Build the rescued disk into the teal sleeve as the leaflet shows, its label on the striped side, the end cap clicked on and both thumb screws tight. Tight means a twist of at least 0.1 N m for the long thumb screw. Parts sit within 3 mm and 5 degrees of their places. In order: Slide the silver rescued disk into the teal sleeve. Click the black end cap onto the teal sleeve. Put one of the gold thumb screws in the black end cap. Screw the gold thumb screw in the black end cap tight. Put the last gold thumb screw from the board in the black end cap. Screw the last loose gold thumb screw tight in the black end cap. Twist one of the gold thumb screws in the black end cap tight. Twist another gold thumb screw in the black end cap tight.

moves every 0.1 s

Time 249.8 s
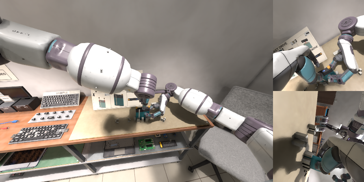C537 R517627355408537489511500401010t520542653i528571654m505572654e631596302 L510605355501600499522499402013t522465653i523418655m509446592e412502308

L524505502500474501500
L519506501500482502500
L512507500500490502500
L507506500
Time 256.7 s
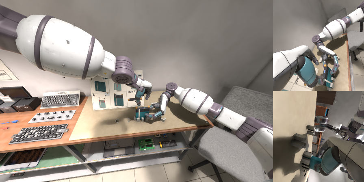C537 R519626355408537490511500401027t521533653i530581655m505582655e631596302 L506590350499600501431500428030t521477653i522407655m509446593e395486292

R518492502t500490500i499511500m501510500 L445484471e450490457
R522490502t500490500i500511500m501510500 L447492472e449500458
R525487503t500494500i500507500 L452497475499500500500e448517463
R527488503 L463501480e458520471
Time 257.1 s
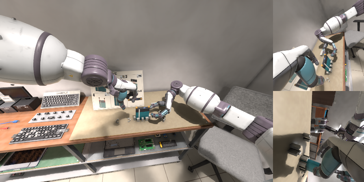C537 R528622356408538490511500401049t521523653i530593655m506593655e636592300 L486587339500600501431501428030t521477653i522407655m509446593e374487276

R528487504 L474501487
R525489503 L487501493
R520492503 L496501498
R512496502
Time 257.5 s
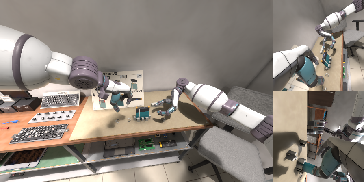C537 R538618357408537490511500401050t521523653i530593655m506594655e641588298 L480587336500600501431500428030t521477653i522407655m509446593e366490269

L500501501499500500500
R500500500
L499500500
hold
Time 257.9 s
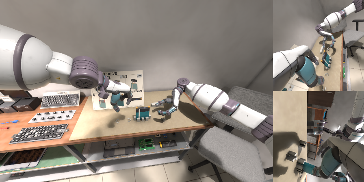C537 R538617357408537490511500401050t521523653i530593655m506594655e641587297 L481587336500600500431500428030t521477653i522407655m509446593e367490269

hold
hold
hold
R501501501
hold
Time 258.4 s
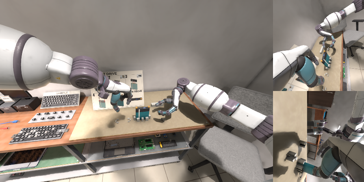C537 R538618357408537490511500401050t521523653i530593655m506594655e641587297 L481587336500600500431500428030t521477653i522407655m509446593e367490269

R501500500
hold
hold
hold
